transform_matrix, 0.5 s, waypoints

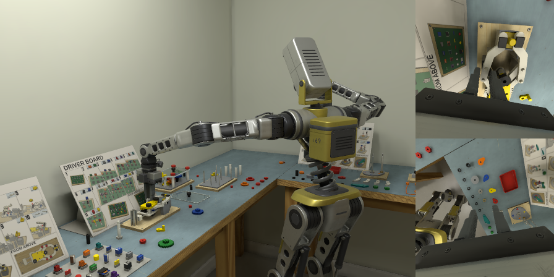R 353 -352 321, 0 0 -100, 38 -92 0, 33. L 330 660 73, -1 3 -100, -92 -38 0, 20. Base. Camera -1186 1163 629, 87 -46 -19, -47 -88 -2
right matrix: 0.923 0.384 -0.002 0.353 0.384 -0.923 0.001 -0.352 -0.001 -0.001 -1.000 0.321; gripper: 0.033
left matrix: 0.382 -0.924 -0.012 0.330 -0.923 -0.382 0.032 0.660 -0.034 -0.001 -0.999 0.073; gripper: 0.020
base: 0.000 0.000 0.000

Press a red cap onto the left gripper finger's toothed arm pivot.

right matrix: 0.926 0.379 -0.001 0.353 0.379 -0.926 0.001 -0.352 0.000 -0.001 -1.000 0.321
left matrix: 0.383 -0.924 -0.011 0.331 -0.923 -0.383 0.032 0.660 -0.034 -0.002 -0.999 0.084; gripper: 0.019
